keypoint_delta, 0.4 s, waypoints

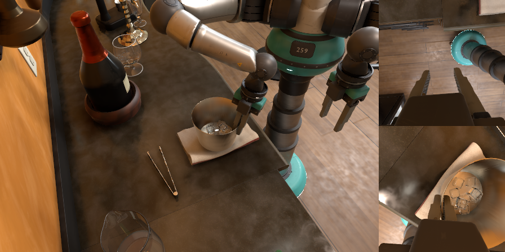R 89 680 544, -23 97 -7, -82 -16 55, 5. L 322 588 486, -1 100 0, -38 -1 93, 44. Camera 773, -6 77 64, 100 8 0

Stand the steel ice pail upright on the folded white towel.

R500500500526505482473495518 L500500500500500500500500500
